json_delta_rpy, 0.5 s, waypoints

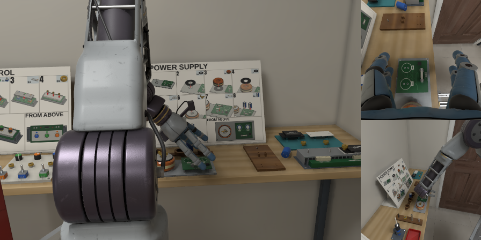R 810 125 67, 40 -60 -70, -83 -56 1, 126, tips 18 -73 147, 18 74 147, -18 74 147, -18 -74 147. Base. Camera -15 -300 476, 81 49 -32, 51 -86 -2

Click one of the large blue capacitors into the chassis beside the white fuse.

{"arm": {"position": {"x": 70.6, "y": -62.3, "z": 7.6}, "rotation": {"roll": 0.0, "pitch": 0.0, "yaw": -8.9}, "grip": 0.83, "thumb": {"thumb_x": 0.0, "thumb_y": 14.5, "thumb_z": 0.3}, "index": {"index_x": 0.0, "index_y": -13.7, "index_z": 0.3}, "middle": {"middle_x": 0.0, "middle_y": -12.6, "middle_z": 0.3}, "ring": {"ring_x": 0.0, "ring_y": 13.1, "ring_z": 0.3}}, "base": {"forward": -0.2, "left": -0.2, "turn_left": 0.0}}
